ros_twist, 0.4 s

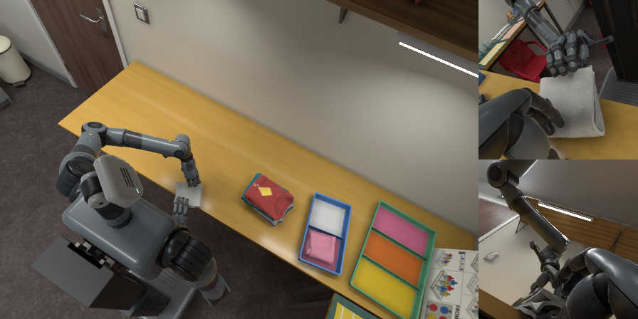R 310 28 845, 89 42 -17, 15 7 99, 38, tips 17 20 124, 26 74 125, 6 74 125, -15 73 121. L 432 67 853, 7 8 -99, 52 85 10, 44, tips 17 -17 123, 26 -77 125, 6 -77 124, -15 -77 121. Base. Camera -33 -331 2115, 48 16 -86, 49 -86 11

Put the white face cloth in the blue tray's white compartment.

right_twist: {linear: {x: 0.022, y: -0.005, z: -0.004}, angular: {x: 0.00, y: 0.00, z: 0.00}}
right_gripper: {position: 0.036}
right_thumb: {thumb_x: 0.000, thumb_y: -0.005, thumb_z: -0.002}
right_index: {index_x: 0.000, index_y: 0.000, index_z: 0.002}
right_middle: {middle_x: 0.000, middle_y: -0.007, middle_z: 0.000}
right_ring: {ring_x: 0.001, ring_y: 0.008, ring_z: 0.000}
left_twist: {linear: {x: 0.000, y: 0.000, z: 0.000}, angular: {x: 0.00, y: 0.00, z: 0.00}}
left_gripper: {position: 0.044}
left_thumb: {thumb_x: 0.000, thumb_y: 0.000, thumb_z: 0.000}
left_index: {index_x: 0.000, index_y: 0.000, index_z: 0.000}
left_middle: {middle_x: 0.000, middle_y: 0.000, middle_z: 0.000}
left_ring: {ring_x: 0.000, ring_y: 0.000, ring_z: 0.000}
cmd_vel: {linear: {x: 0.000, y: 0.000}, angular: {z: 0.000}}
